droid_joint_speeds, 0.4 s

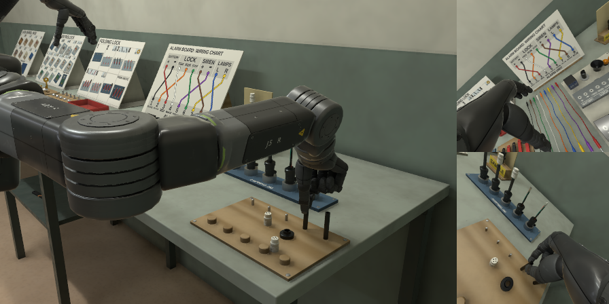R joints 111 91 -102 91 106 -56 -20, 466 -511 858, -2 8 -100, 96 29 0, 0, tips 15 38 125, 16 57 126, 6 43 70, -10 41 61, -21 39 56. L joints 114 71 -57 108 87 -103 35, 438 361 1104, 0 0 -100, -100 0 0, 96, tips 15 12 123, 21 -106 124, 4 -106 125, -13 -107 122, -28 -104 102. Torso joints 181. Base. Camera -113 -926 1197, 64 70 -32, 74 -68 0

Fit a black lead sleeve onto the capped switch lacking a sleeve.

[0.15, -0.04, 0.27, -0.03, -0.06, -0.39, 0.14, 0.99, 0.000, 0.000, 0.000, 0.000, 0.000, 0.000, 0.000, 0.003, -0.008, 0.000, 0.002, -0.005, 0.000, 0.003, -0.004, 0.00, 0.00, 0.00, 0.00, 0.00, 0.00, 0.00, 0.00, 0.000, 0.000, 0.000, 0.000, 0.000, 0.000, 0.000, 0.000, 0.000, 0.000, 0.000, 0.000, 0.000, 0.000, 0.000, 0.000, 0.000, 0.000, 0.000]
